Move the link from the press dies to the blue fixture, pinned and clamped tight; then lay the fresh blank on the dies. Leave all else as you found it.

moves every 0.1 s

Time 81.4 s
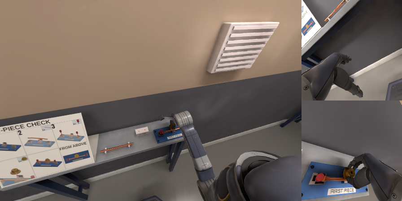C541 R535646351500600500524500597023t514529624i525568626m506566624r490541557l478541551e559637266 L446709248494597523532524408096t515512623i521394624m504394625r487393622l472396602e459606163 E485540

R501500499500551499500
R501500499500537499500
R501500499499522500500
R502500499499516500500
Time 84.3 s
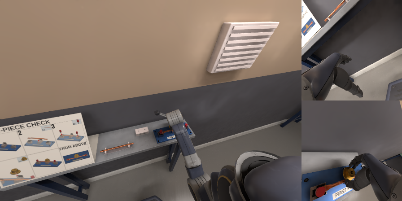C541 R535646351500600499545501589042t515518625i524575626m507576626r490540564l479539558e550638266 L446709248494597523532524408096t515512623i521394624m504394625r487393622l472396602e459606163 E485540

R500499499501449501500
R500499500501450501500
R500499500501450501500
R501500500500449501500
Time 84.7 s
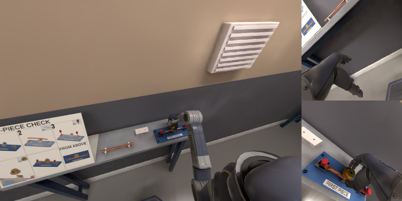C541 R535646351500600500462501593042t515518625i524575626m507576626r490540566l479539560e552638265 L446709248494597523532524408096t515512623i521394624m504394625r487393622l472396602e459606163 E485540

R501500500500449500500
R500499499500449500500
R500499499500457501500
R500499499500477501500
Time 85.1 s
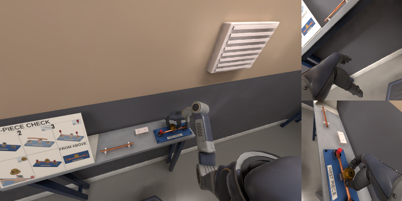C541 R535646351501600500413501550042t515518625i524575626m507576626r490540566l479539560e560633277 L446709248494597523532524408096t515512623i521394624m504394625r487393622l472396602e459606163 E485540

R500499499
R500499499500499500500
hold
hold
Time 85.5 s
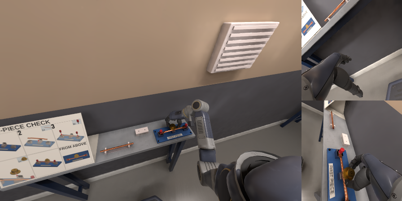C541 R535646351500600500408500538042t515518625i524575626m507576626r490540566l479539560e561632278 L446709248494597523532524408096t515512623i521394624m504394625r487393622l472396602e459606163 E485540

Rt500505500i500495500m500494500
hold
Rt500505500i500494500m500494500
Rt500505500i500494500m500499499
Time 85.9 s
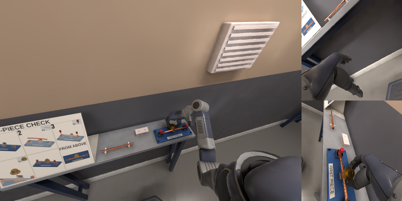C541 R535646351500600500408500538033t515523625i524570626m507572626r490540566l479539560e561632278 L446709248494597523532524408096t515512623i521394624m504394625r487393622l472396602e459606163 E485540

Rt500505500i500494500
Rt500505500i500494500
Rt500503499i500497499m500498499
Rt501515496i499491497m499492498r500500498l500500498
Rt502526491i498485495m499486496r500500497l501500497
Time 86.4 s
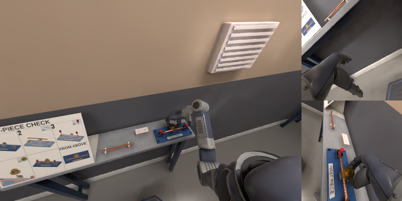C541 R535646351500600500408500538029t515526625i524568626m507571625r490540566l479539560e561632278 L446709248494597523532524408096t515512623i521394624m504394625r487393622l472396602e459606163 E485540

Rt503531488i497481494m499486495
R499499498500508500500i497481494r500500497l501501497
R499500498500528500500t503530488i497479493m500489496r500500497
R499500499500545500500t505530488l500500498
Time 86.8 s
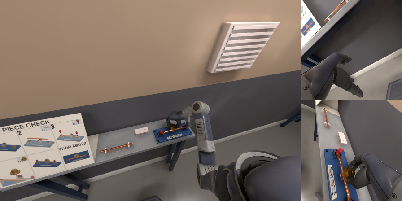C541 R535646351500600500416500555023t511529624i525568626m506566624r490540561l479540556e558634274 L446709248494597523532524408096t515512623i521394624m504394625r487393622l472396602e459606163 E485540

R500500500500551499500t509530489i497480494r500500497l500500498
R500499500500545499500t514530489m499487495l500500498
R500499500501525500500
Rt518528489i495479493r500501498l500501498
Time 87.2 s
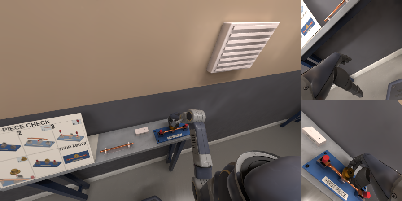C541 R536646351499600500461499592019t506532623i527568626m506563623r491540559l479540553e552638265 L446709248494597523532523408096t515512623i521394624m504394625r487393622l472396602e459606163 E485540

hold
Rt518528488i494478492m500492496l500501498
R496499497499506499500m500493497r499501499
R496499497499519499500
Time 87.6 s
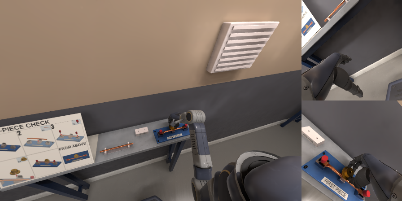C541 R536646351500600501465499594018t508532623i526569626m506562623r490541557l478541551e551638264 L446709248494597523532524408096t515512623i521394624m504394625r487393622l472396602e459606163 E485540

R496500497499530500500t519528488i495476492r499501499l500501499
R497500498500535500500t520529487i495478492r500501499
R495499498500530500500t519528488i495476491
R493499499500516499500i495475491m500497499
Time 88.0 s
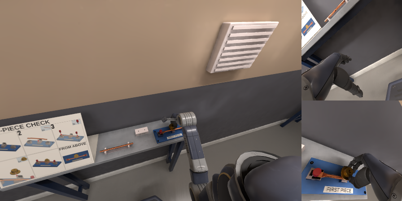C541 R537646351500600501509499600014t509534622i525569626m506558621r490542556l478542551e548639262 L446709248494597523532524408096t515512623i521394624m504394625r487393622l472396602e458606163 E485540

R492499499
R492499499499500500500t519526488m500501500r500501500
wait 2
Rt512516494i498484495
Rt502503499i500497499
